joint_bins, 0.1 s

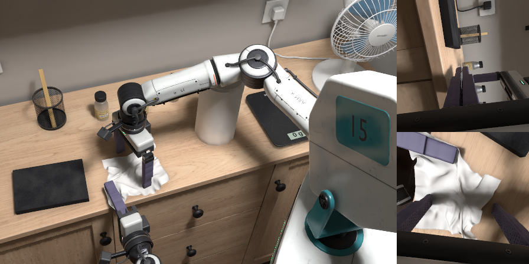R joints 103 27 -118 70 -71 74 -21, 569 -202 853, 0 1 -100, 85 -52 -1, 127. L joints 36 18 -68 90 -42 -21 -7, 586 -106 864, 76 -65 -5, 4 -3 100, 2. Torso joints 306. Camera 176 516 1962, 19 -62 -76, -92 -39 9

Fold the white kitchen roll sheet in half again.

128 128 128 128 128 128 128 253 128 128 128 128 128 128 128 0 128
